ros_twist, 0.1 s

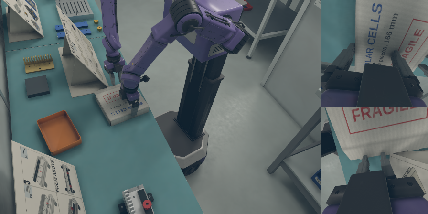R 429 -89 886, 1 21 -98, 100 -4 0, 31. L 456 89 897, 0 -10 -100, -4 -99 10, 94. Base. Camera 848 800 1820, -42 -51 -75, -83 54 10

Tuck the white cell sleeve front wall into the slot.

right_twist: {linear: {x: 0.002, y: 0.008, z: -0.007}, angular: {x: 0.00, y: 0.00, z: 0.00}}
right_gripper: {position: 0.031}
left_twist: {linear: {x: -0.002, y: -0.005, z: 0.000}, angular: {x: 0.00, y: 0.00, z: 0.00}}
left_gripper: {position: 0.094}
cmd_vel: {linear: {x: 0.000, y: 0.000}, angular: {z: 0.00}}
